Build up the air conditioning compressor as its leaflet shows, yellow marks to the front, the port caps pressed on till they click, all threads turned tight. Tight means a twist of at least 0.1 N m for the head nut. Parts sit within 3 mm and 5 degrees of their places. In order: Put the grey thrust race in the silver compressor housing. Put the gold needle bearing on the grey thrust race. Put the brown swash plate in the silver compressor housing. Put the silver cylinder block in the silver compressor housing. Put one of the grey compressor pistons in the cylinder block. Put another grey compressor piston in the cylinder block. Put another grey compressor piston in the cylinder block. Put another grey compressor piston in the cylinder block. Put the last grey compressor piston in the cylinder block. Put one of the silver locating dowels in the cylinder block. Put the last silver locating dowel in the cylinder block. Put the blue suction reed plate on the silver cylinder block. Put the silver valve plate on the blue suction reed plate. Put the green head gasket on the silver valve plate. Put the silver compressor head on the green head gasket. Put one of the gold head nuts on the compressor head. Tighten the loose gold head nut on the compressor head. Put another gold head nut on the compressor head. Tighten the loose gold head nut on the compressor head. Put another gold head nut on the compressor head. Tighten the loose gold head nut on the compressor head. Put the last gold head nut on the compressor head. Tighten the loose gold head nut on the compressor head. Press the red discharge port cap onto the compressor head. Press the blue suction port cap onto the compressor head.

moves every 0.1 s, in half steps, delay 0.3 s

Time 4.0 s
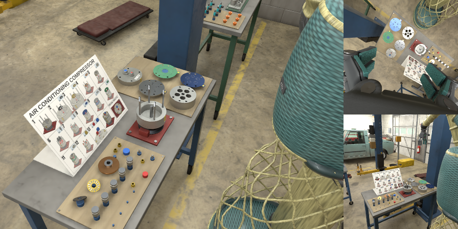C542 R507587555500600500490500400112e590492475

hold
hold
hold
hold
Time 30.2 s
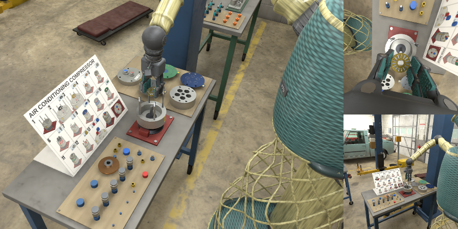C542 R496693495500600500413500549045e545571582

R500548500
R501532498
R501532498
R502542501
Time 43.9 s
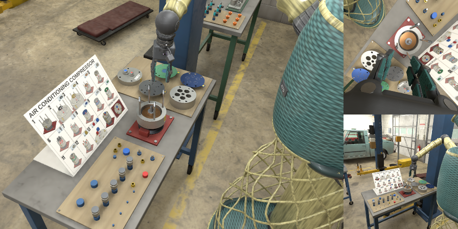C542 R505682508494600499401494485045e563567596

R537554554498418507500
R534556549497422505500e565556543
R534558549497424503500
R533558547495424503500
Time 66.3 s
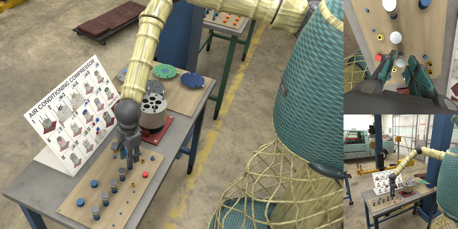C542 R479726434500600500435500576032e509599528

hold
hold
hold
hold
hold
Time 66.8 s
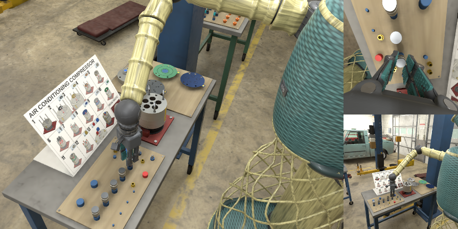C542 R479726434500600500435500576022e509599528

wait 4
R500486500
R502468501e505482511
R508438514e512466530
R515416531
R522406556500498500500
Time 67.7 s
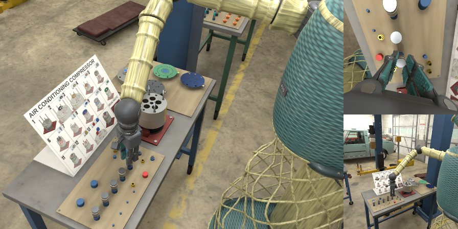C542 R479724435500600500435500576022e509599528

R529412577502496499500
R531422591501496498500
R529430600501496498500
R527440607501494498500
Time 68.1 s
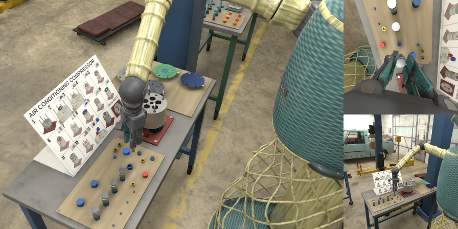C542 R482706444499600500434500575022e514588539

R524450612
R519464617502496499500
R511478617502496499500e574500598
R503494603
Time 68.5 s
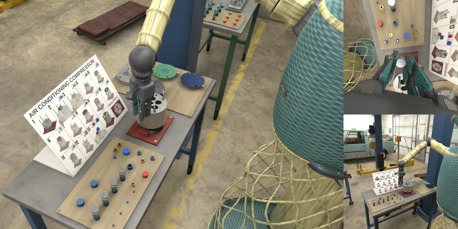C542 R489690469500600500431500572022e531575566

R496506584502498499500
R492510556502496499500
R494508531
R497504513
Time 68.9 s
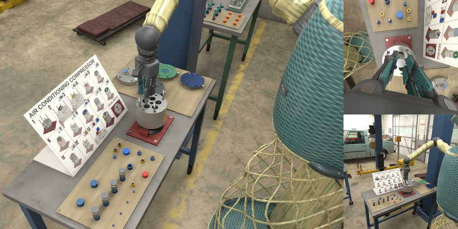C542 R491688490500600500429500571022e542576581

hold
hold
hold
R501508502
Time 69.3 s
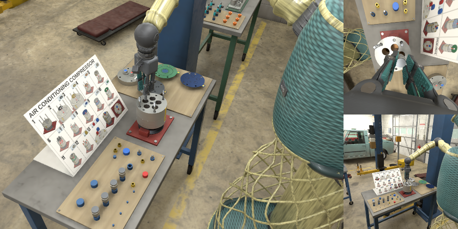C542 R490689496500600500428500570022e547577586

R499518504
R499524504498498501500
R500530500
R502542499
R501552498
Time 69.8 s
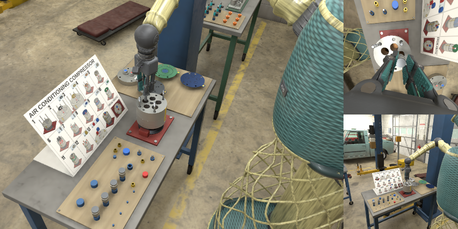C542 R489692497500600500428500570022e546579586

R501544498
R500528500
R500512500
hold
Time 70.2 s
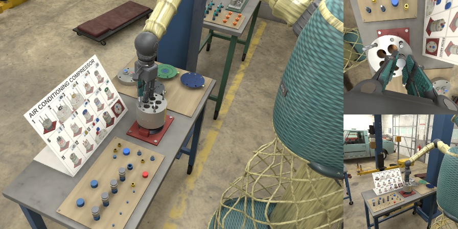C542 R490700497500600500428501569022e544582585

hold
R500498500502500499510
R500498500502500499507
hold
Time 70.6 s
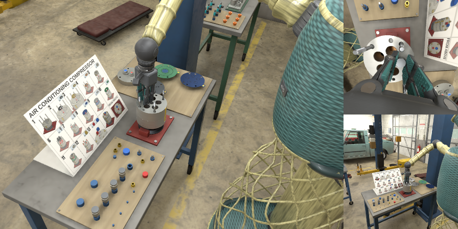C542 R489704497500600499428501569022e543584584

hold
hold
hold
R501484498
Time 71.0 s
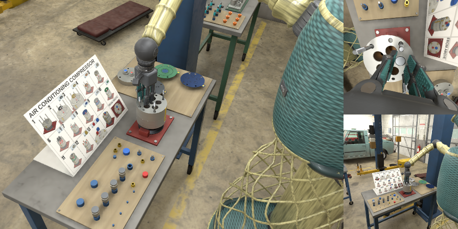C542 R489704497500600500428500569029e542584584

R501464496
R500438485
R500422469e507468496
R496430439500500500500
R492452411
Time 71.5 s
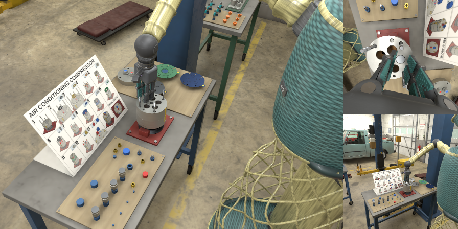C542 R489699496500600500428500569029e543582585

R488484387
R487512377
R487532375
R485544382
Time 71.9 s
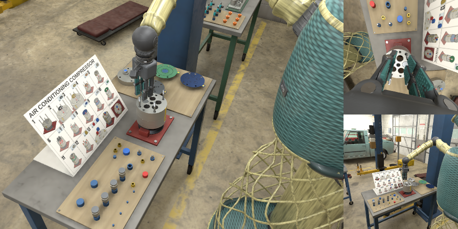C542 R488686481500600500428500569029e540575578

R484556388e436540401
R482564389
R480572396
R478574402
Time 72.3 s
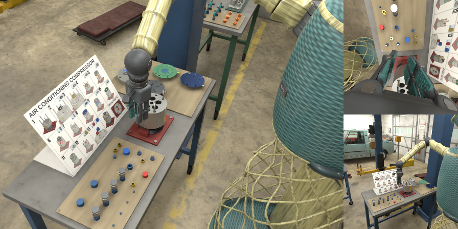C542 R484695452501600501428500569029e520579550

R478570421
R480562441
R484544465
R491528482
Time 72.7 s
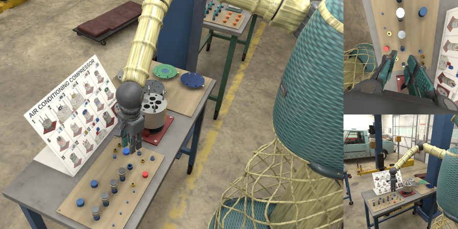C542 R480711431501600501428500569029e510590528

R494512493
hold
hold
hold
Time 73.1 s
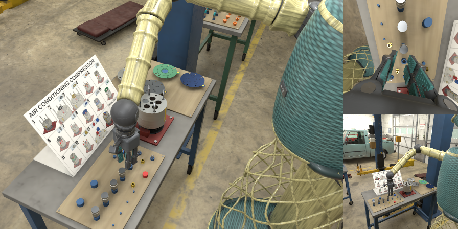C542 R478718425500600501428500569029e508595522

R494508493
R488516487
R482526480
R478530479
R486528487
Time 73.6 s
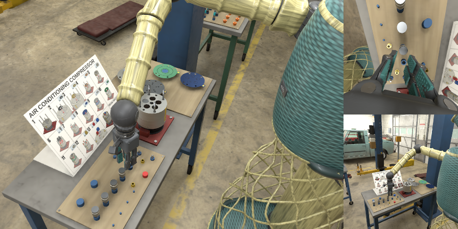C542 R477718425500600500428500569029e508596521

R496520495
R500510500
hold
hold
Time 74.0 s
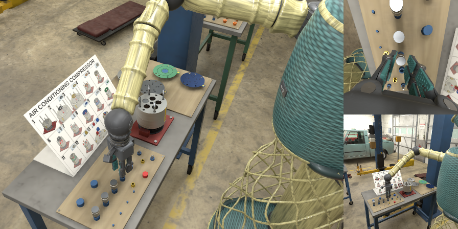C542 R473724421500600501428500569029e506602516

hold
R500498500500500500471
hold
hold
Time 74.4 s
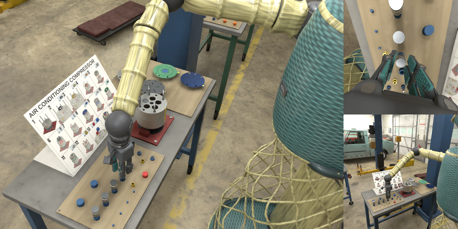C542 R473726421500600500428500569029e506603516

hold
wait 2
R500484500
R501466504
R505444519
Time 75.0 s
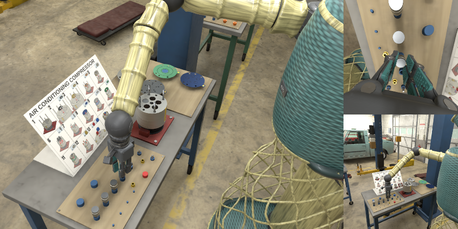C542 R473726421500600500428500569022e506603516

R511430541
R517422570
R524426595
R529434606
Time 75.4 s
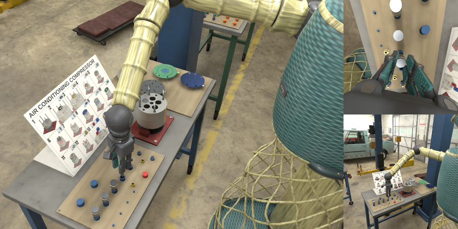C542 R473719423500600500428500569022e507598519

R532440609
R532446611
R535450613e561472610
R539456614
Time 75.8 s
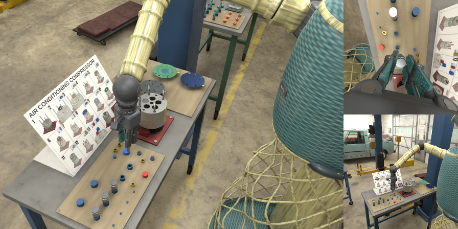C542 R478703442499600500428500569022e515585539

R544462617
R547468614
R553476610
R556490591
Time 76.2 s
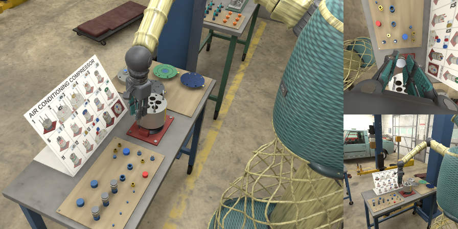C542 R486692467499600500428500569022e529577564

R552502571
R541508543
R526510520
R514508505
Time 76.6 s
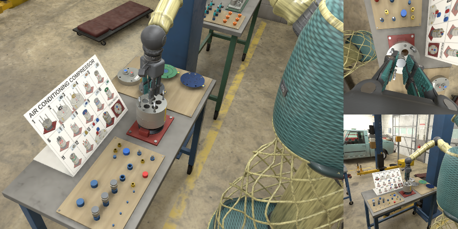C542 R497687490499600499428500569022e546574585

hold
hold
hold
R500508500
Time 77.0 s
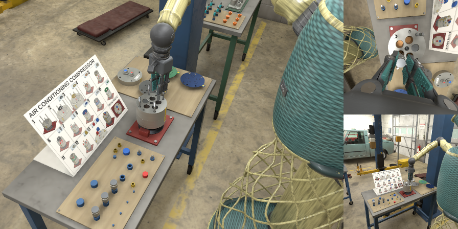C542 R503688496500600500428500569022e552575591

R500516500
R500518500e497516503
R500518500
R500528500
